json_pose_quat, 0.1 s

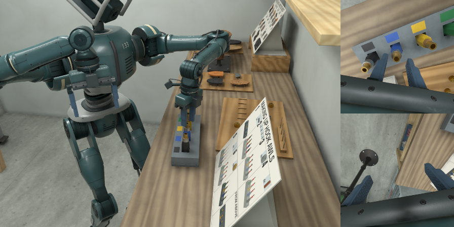R 428 -217 1115, 14 0 -99, 26 97 4, 110. L 432 134 946, -5 -1 -100, -24 97 0, 38. Base. Camera 1252 -540 1565, -71 51 -48, 59 80 -2
{"right": {"position": [0.428, -0.217, 1.115], "rotation": [0.071, 0.131, 0.989, 0.009], "gripper": 0.110}, "left": {"position": [0.432, 0.134, 0.946], "rotation": [0.023, 0.120, -0.993, 0.003], "gripper": 0.038}, "base": [0.000, 0.000, 0.000]}

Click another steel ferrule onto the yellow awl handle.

{"left": {"position": [0.433, 0.165, 0.968], "rotation": [0.025, 0.118, -0.993, 0.005]}}
